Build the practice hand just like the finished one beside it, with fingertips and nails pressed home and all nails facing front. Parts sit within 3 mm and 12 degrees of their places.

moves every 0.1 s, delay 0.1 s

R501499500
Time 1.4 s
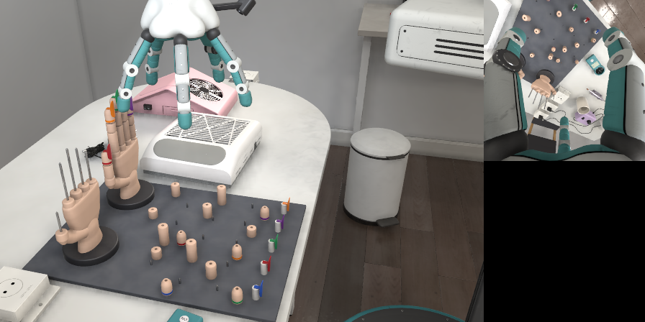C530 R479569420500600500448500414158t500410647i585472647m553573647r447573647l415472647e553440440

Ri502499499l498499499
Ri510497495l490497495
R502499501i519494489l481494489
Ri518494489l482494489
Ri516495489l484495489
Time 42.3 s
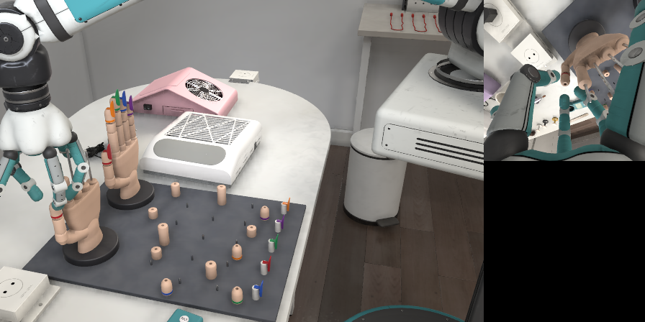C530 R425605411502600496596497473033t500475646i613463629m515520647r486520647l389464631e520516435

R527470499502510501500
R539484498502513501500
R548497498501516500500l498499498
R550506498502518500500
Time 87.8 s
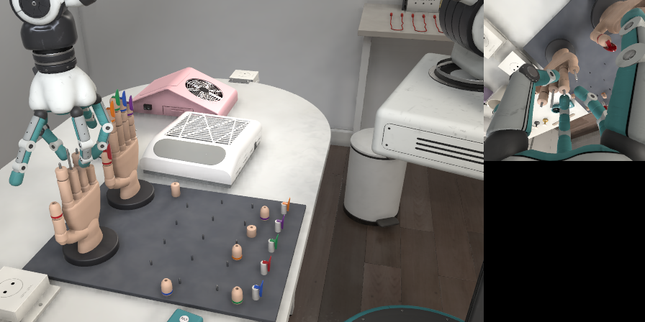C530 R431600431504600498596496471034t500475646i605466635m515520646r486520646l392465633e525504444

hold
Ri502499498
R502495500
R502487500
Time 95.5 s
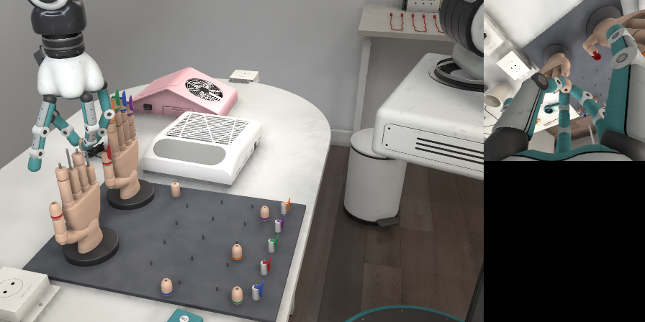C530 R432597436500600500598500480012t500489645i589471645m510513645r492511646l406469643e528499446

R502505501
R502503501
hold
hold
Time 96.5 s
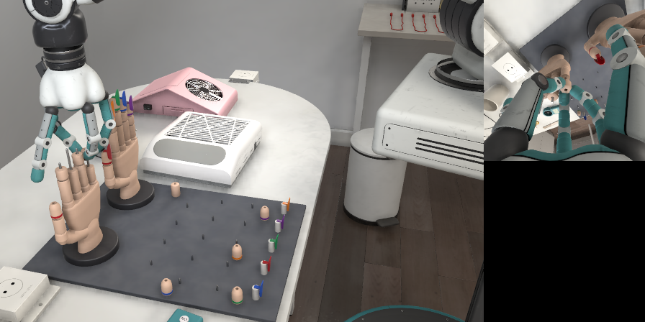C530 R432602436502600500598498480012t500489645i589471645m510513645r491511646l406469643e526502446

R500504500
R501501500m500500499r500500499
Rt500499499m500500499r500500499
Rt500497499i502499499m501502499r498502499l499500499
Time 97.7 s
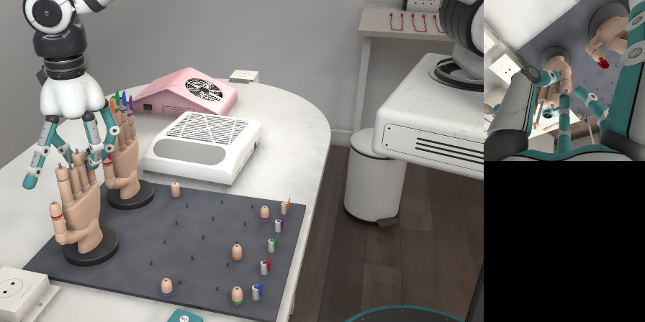C530 R432605436502600500598498480033t500476647i609465632m515521646r486520647l391464632e525503446

R501495500i503499498
R501487500l497499497
R503476500l497499498
R508464499
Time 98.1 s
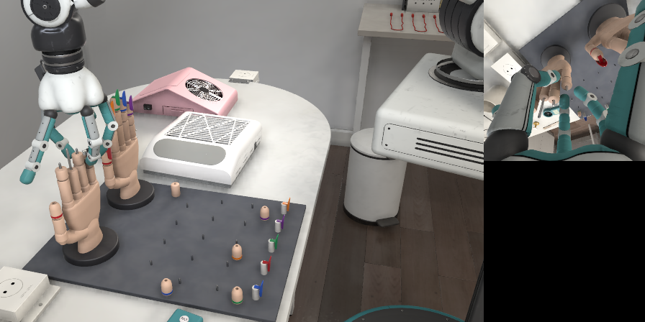C530 R431601436502600500598498480033t500476647i613463629m514520646r486520647l390464632e526503446

R515458498l498499498
R523463495
R531475493500501500500l499500499
R540488491500501501500
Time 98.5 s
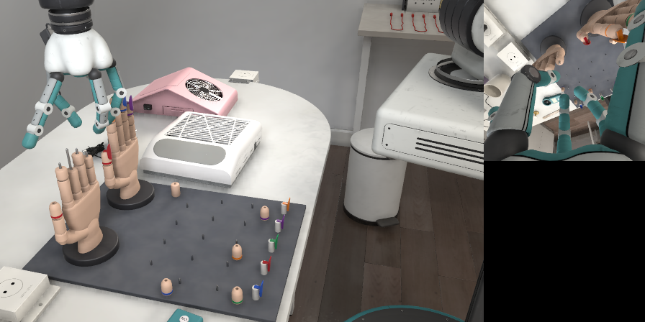C530 R439586434501600500598499480033t500476647i613463629m514520646r486520647l387463629e533492446

R546501490
R548513490500501500500
R547522489
R545526490500501500500
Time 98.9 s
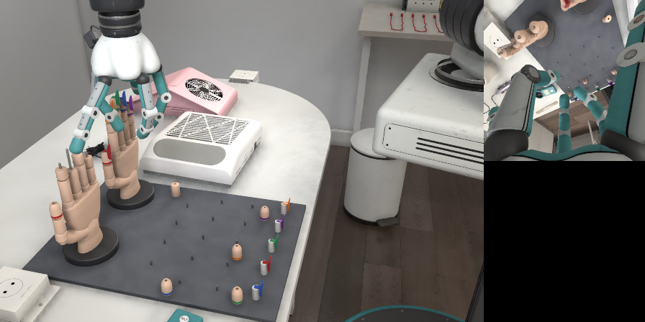C530 R458588429500600500598500478033t500476647i613463629m514520646r486520647l387463629e547480445

R544529491
R543533491
R541536491500501499500
R538537491
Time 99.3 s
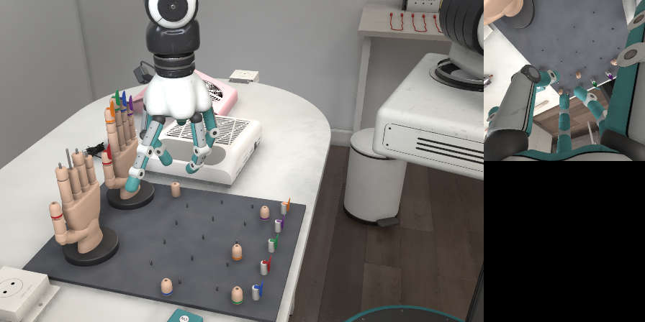C530 R477603425500600500597500477033t500476647i613463629m514520646r486520647l387463629e554475443

R536538492500501500500
R533540494
R529540495499501500500
R522536496
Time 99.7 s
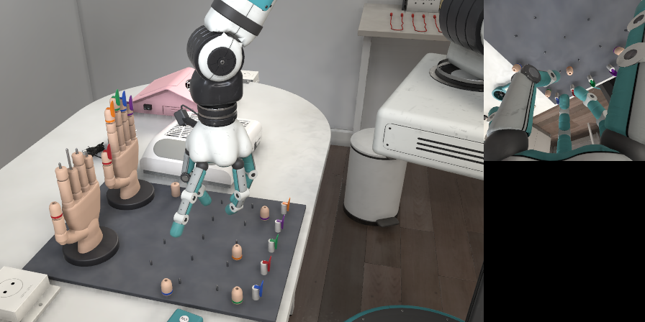C530 R491620421500600500597500476033t500476647i613463629m514520646r486520647l387463629e552477439

R514528498
R507520499
R503512500
R501504500
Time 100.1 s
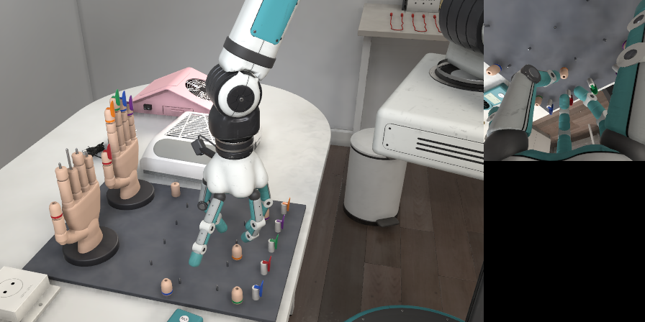C530 R497632420501600500597499475033t500476647i613463629m514520646r486520647l387463629e547481436

hold
hold
R501505500
R501512499
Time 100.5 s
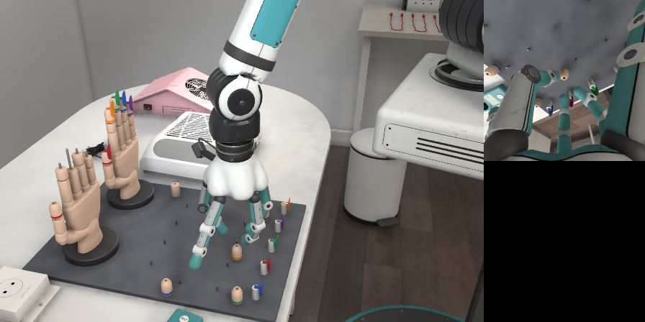C530 R496633420500600499597500475033t500476647i613463629m514520646r486520647l387463629e546482436

R501517500
R501519500t500502500m500499500r501498499
R501515501t500505500m498496500r503495499
R501510500t500505500r503495500
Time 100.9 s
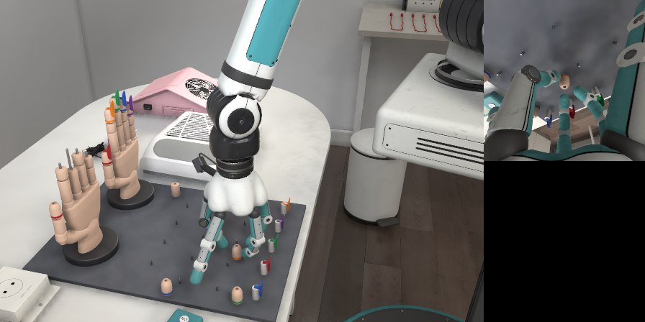C530 R497641420501600500597499476031t500477647i613463629m514520646r486519647l387463629e541487434

Rt500505500m497496500r503496500
Rt500505500m497496500r503496500
Rt500505500m497496500r503496500
R501499501t500505500m497496500r503496500
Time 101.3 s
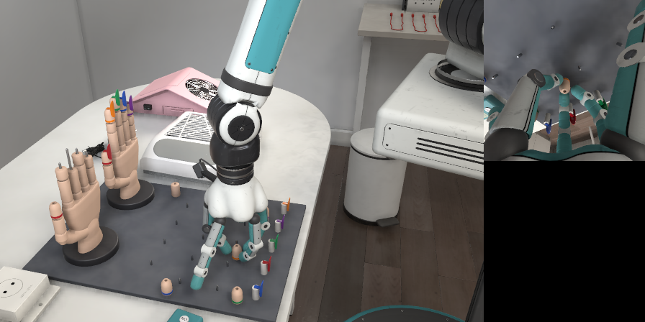C530 R496643419501600500597499476019t500484647i613463629m511515647r490514647l387463629e539488434

Rt500505500m497496500r503496500
Rt500500499m498498500r501499500
R500495500t500512492i498501501m493491494r507491493l503501503
R499488500t500523483i496501504m488483486r513482485l506502505
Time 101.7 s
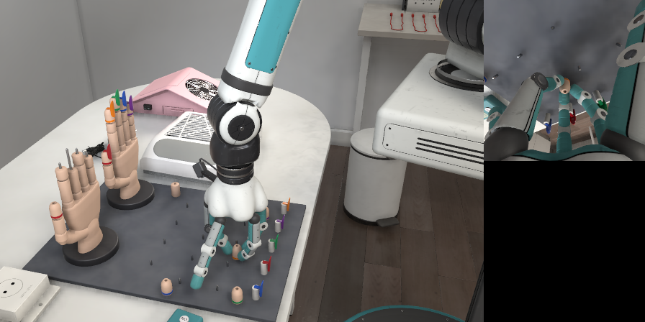C530 R496642420501600500597499475014t500485647i613463629m509513647r491512648l387463629e539488434

R494477500t500530477i494502505m484478480r517478480l506502505
R486468500t500528478i494502505m484479481r516479481l506502505
R478462500t500528479i494502505m484480482l506502505
R473461500500501500500t500527480i494502505l506502505
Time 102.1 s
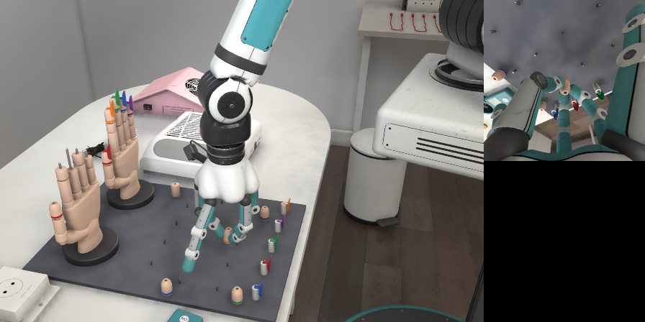C530 R492632419500600499597500475010t500488645i606466635m509511646r492510646l394466635e544484436

R468461500i494502504l506502504
R466462500i494502504l506502504
R465463500501501500500i495502503l507502504
R464466500i494502504l507502504
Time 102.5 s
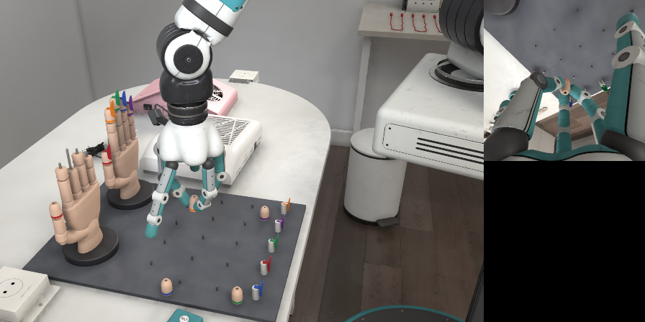C530 R477615420500600500597500474010t500488645i599468640m509511646r492510646l401468640e547480439

R463468500500501500500
R462468499i495501502l505502503
R461469499i498500501l504501502
R461471499500501500500i499500500r517479481
